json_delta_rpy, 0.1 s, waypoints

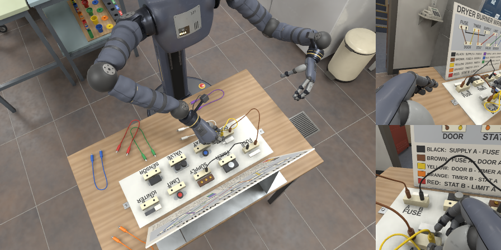R 544 -104 54, 3 61 -79, 100 -9 -3, 10, tips 15 29 124, 15 65 125, 7 43 74, -10 40 66, -21 39 59. L 539 236 139, -15 -79 -59, -96 25 -9, 96, tips 15 12 123, 21 -106 124, 4 -106 125, -13 -107 122, -28 -104 102. Camera 941 -442 1131, -42 20 -89, 51 86 -4

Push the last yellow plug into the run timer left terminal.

{"right": {"position": {"x": -1.0, "y": -11.6, "z": 13.9}, "rotation": {"roll": -0.2, "pitch": 0.1, "yaw": 0.1}, "grip": 0.10, "thumb": {"thumb_x": 0.2, "thumb_y": 0.1, "thumb_z": 0.0}, "index": {"index_x": -0.6, "index_y": 0.5, "index_z": -0.2}, "middle": {"middle_x": -0.1, "middle_y": 0.1, "middle_z": 0.2}, "ring": {"ring_x": 0.0, "ring_y": 0.0, "ring_z": -0.5}, "little": {"little_x": 0.6, "little_y": 0.1, "little_z": -0.8}}, "left": {"position": {"x": -0.3, "y": -0.6, "z": 0.6}, "rotation": {"roll": 0.5, "pitch": 0.3, "yaw": 0.1}}}
